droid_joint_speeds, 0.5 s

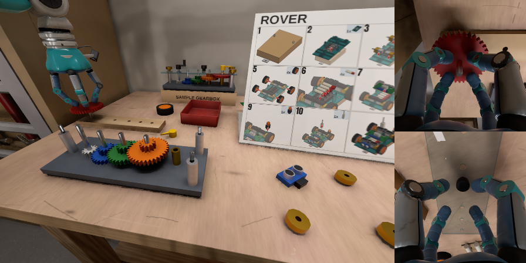R joints 50 89 -62 49 105 -80 52, 380 -740 69, 0 0 -100, 16 -99 0, 40, tips 0 -27 123, 27 0 123, 0 26 124, -27 0 124. L joints 75 46 -64 69 -96 91 -23, 575 271 71, 0 0 -100, 51 -86 0, 27, tips 0 20 123, 21 0 123, 0 -20 123, -21 0 123. Torso joints 405. Base. Head -5 31. Camera 167 -8 200, 85 -8 -52, -9 -100 0

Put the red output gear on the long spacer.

[0.00, 0.00, 0.00, 0.00, 0.00, 0.00, 0.00, 0.69, 0.000, 0.000, 0.000, 0.000, 0.000, 0.000, 0.000, 0.000, 0.000, 0.000, 0.000, 0.000, 0.00, 0.00, 0.00, 0.00, 0.00, 0.00, 0.00, 0.87, 0.000, -0.012, 0.000, -0.011, 0.000, 0.000, 0.000, 0.011, 0.000, 0.012, 0.000, 0.000, 0.000, 0.000, 0.000, 0.000, 0.00, 0.00]
